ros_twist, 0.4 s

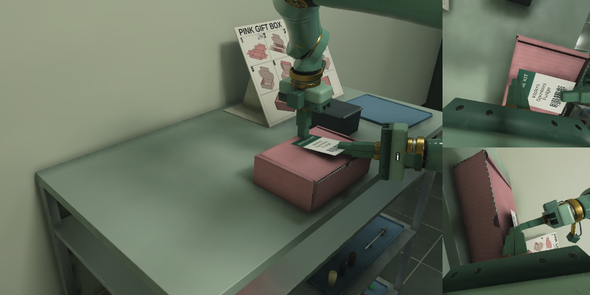R 398 26 907, 92 36 -13, 14 0 99, 0. L 504 28 910, 0 -11 -99, -100 0 0, 0. Base. Camera 42 743 1290, 64 -62 -45, -70 -72 1

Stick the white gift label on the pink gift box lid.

right_twist: {linear: {x: 0.002, y: 0.000, z: 0.000}, angular: {x: 0.00, y: 0.00, z: 0.00}}
right_gripper: {position: 0.000}
left_twist: {linear: {x: 0.001, y: -0.001, z: -0.014}, angular: {x: 0.00, y: 0.00, z: 0.00}}
left_gripper: {position: 0.000}
cmd_vel: {linear: {x: 0.000, y: 0.000}, angular: {z: 0.000}}
